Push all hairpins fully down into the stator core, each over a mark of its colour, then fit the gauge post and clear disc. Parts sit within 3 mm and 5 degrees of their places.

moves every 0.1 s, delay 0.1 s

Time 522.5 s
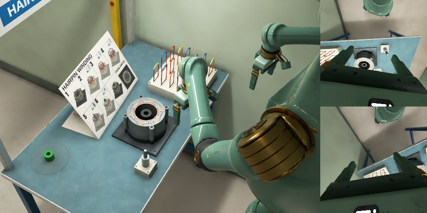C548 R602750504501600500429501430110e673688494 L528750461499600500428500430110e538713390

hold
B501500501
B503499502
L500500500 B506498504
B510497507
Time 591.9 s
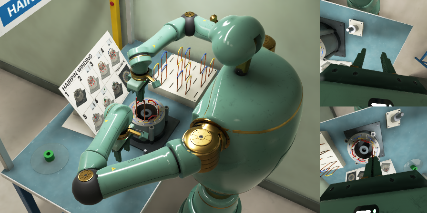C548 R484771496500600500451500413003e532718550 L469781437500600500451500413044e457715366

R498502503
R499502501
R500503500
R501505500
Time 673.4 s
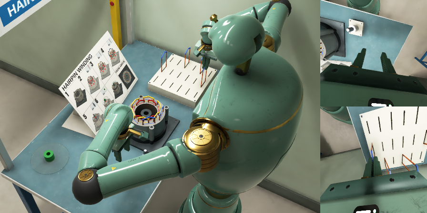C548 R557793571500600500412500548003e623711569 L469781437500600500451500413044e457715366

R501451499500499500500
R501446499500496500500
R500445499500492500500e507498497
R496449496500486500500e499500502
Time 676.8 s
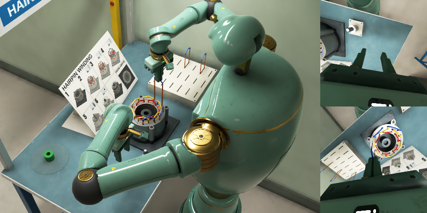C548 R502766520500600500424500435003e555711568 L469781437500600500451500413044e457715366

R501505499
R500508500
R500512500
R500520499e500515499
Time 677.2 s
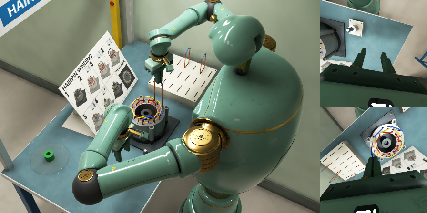C548 R502769520500600500424500435003e555713568 L469781437500600500451500413044e457715366

R500527499
R500533500
R500537500
R500536500
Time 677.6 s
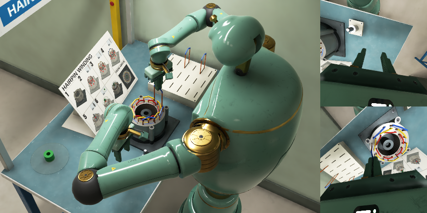C548 R502780520500600500424500435003e555720568 L469781437500600500451500413044e457715366

R500531499
R500522499
R500515499500499500516
R500508499
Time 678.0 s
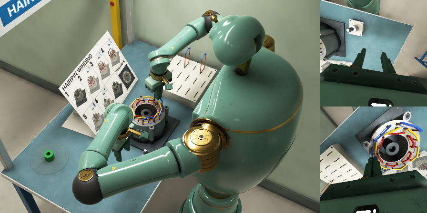C548 R502794520500600500424500435003e555727566 L469781437500600500451500413044e457715366

R500502499
hold
hold
hold
hold
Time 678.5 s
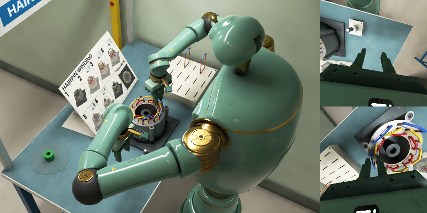C548 R502796519500600500425500434019e555728566 L469781437500600500451500413044e457715366

R500487500500501500500
R501477503500502500500
R502480517500507500500
R504487530500513500500
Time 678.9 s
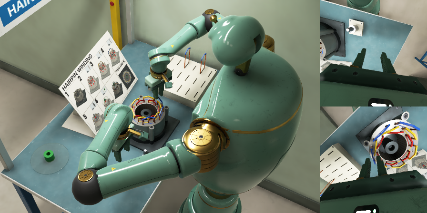C548 R502790521500600500423500436019e556725567 L469781437500600500451500413044e457715366

R504494537500517500500e524499510
R504499536500518500500
R504500536500518500500
R504500535500517500500
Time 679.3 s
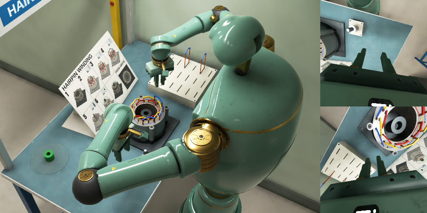C548 R504788537500600500409500458019e565724571 L469781437500600500451500413044e457715366

R504501535500518500500
R504501536500518500500
R504500536500517500500
R504501535501518500500
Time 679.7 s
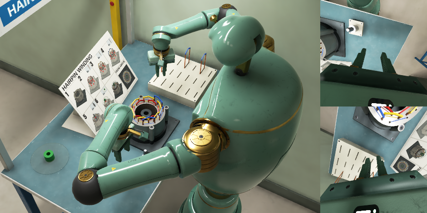C548 R505788552500600499401500483019e572723573 L469781437500600500451500413044e457715366

R504501535501518500500
R504500535500518500500
R504500536500518500500
R504500535501517501500
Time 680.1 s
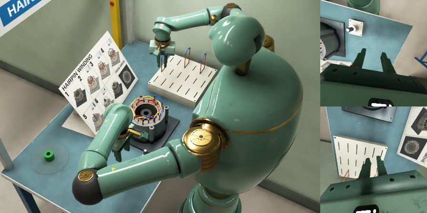C548 R507788568500600499401500511019e577723574 L469781437500600500451500413044e457715366

R504500535501517501500
R504500536500518500500
R504501537500517500500
R504501538501515500500
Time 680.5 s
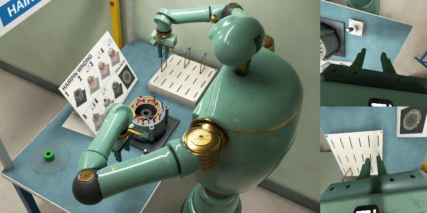C548 R508789584500600499407500537019e579722575 L469781437500600500451500413044e457715366

R504500533501510500500
R503499525
R501499513
R500500504501500500500
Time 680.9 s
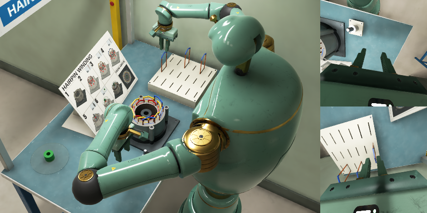C548 R509789597500600500412500548019e577722574 L469781437500600500451500413044e457715366

hold
R500500499500500500500
hold
R500500500
R500506500
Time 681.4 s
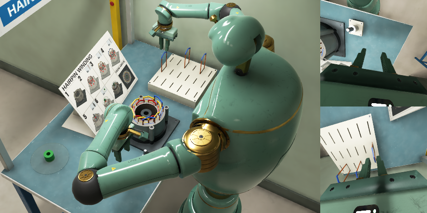C548 R509789597500600500412500548019e576722574 L469781437500600500451500413044e457715366

R501514500
R501517501
R500515501
R500509500
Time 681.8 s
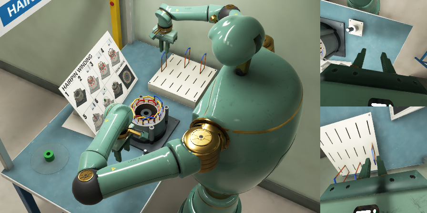C548 R509794598500600500412500548019e576725574 L469781437500600500451500413044e457715366

R501504499
hold
hold
R500499500500500500482
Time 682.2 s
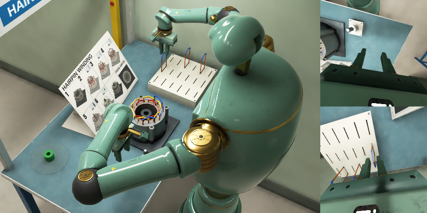C548 R509797598500600500412500548019e575726573 L469781437500600500451500413044e457715366

hold
hold
hold
R500498499
R500489499
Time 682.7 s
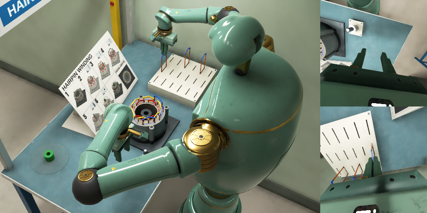C548 R509797598500600500412500548003e575726573 L469781437500600500451500413044e457715366

R500477500
R501464500
R501455500
R501450500500502500500
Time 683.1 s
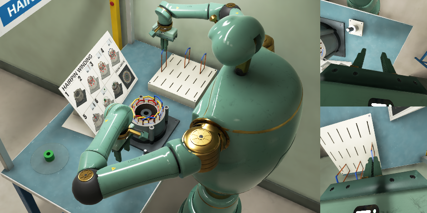C548 R509788598500600500412500548003e577721574 L469781437500600500451500413044e457715366

R500447499500505500500
R499448496500509500500
R497450490500513499500
R492463475499514499500
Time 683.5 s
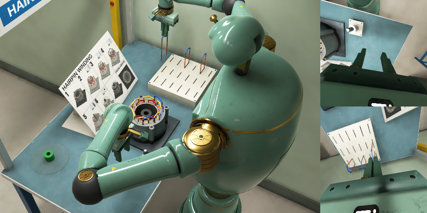C548 R509766597499600501416499555003e578712576 L469781437500600500451500413044e457715366

R486478461499514500500
R483489453500515500500
R483495450500515500500e484508497
R483498450500514500500e481510496
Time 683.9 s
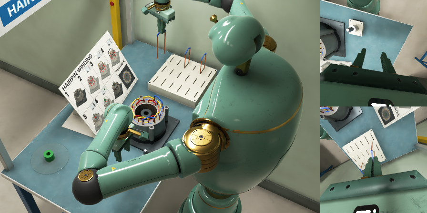C548 R504754582500600501430499572003e575708575 L469781437500600500451500413044e457715366

R484498450499515500500e479507495
R484498450499515500500e477504494
R482497450500515500500
R483498451500514500500
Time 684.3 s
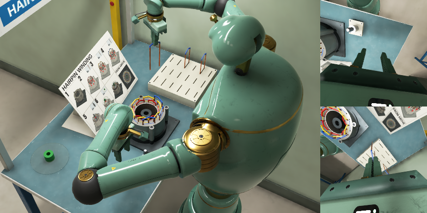C548 R497753560500600500448500586003e566711573 L469781437500600500451500413044e457715366

R483498450499514501500
R484498450499515501500
R484498453500514500500
R486502460500511500500
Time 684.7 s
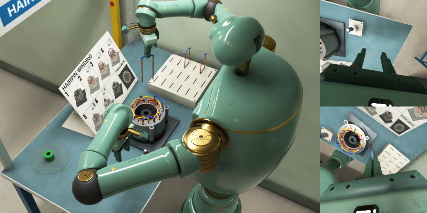C548 R489752539500600500468500595003e553713568 L469781437500600500451500413044e457715366

R490507470500507500500
R495517483499504500500
R499525495
R500526500500501501500
